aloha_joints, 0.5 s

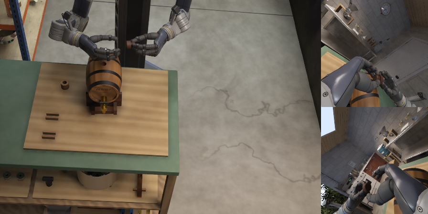R joints 83 19 -52 112 99 -76 34, 426 -184 289, 4 100 0, 100 -4 0, 52, tips 15 14 124, 23 80 125, 6 80 125, -10 40 66, -22 39 60. L joints -44 11 22 115 47 -48 50, 430 -110 289, -5 -100 0, -100 5 0, 11, tips 16 -33 124, 24 -59 125, 5 -60 125, -10 -42 56, -22 -42 51. Torso joints 564. Base. Camera 1606 -399 1543, -56 20 -80, 22 97 9
[-0.764, 0.187, 0.383, 2.008, 0.826, -0.845, 0.864, 0.12, 0.016, -0.033, 0.124, 0.024, -0.059, 0.125, 0.005, -0.060, 0.125, -0.010, -0.042, 0.056, -0.022, -0.042, 0.051, 1.442, 0.338, -0.908, 1.951, 1.723, -1.320, 0.588, 0.54, 0.015, 0.014, 0.124, 0.023, 0.080, 0.125, 0.006, 0.080, 0.125, -0.010, 0.040, 0.066, -0.022, 0.039, 0.060, 0.564, 0.000, 0.000, 0.000]

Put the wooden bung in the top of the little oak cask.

[-0.763, 0.187, 0.383, 2.008, 0.826, -0.845, 0.863, 0.00, 0.017, -0.050, 0.119, 0.023, -0.051, 0.122, 0.006, -0.052, 0.122, -0.011, -0.042, 0.056, -0.021, -0.042, 0.051, 1.438, 0.319, -0.917, 1.976, 1.687, -1.307, 0.599, 0.54, 0.015, 0.013, 0.124, 0.023, 0.081, 0.125, 0.006, 0.081, 0.125, -0.010, 0.040, 0.067, -0.020, 0.039, 0.059, 0.564, 0.000, 0.000, 0.000]
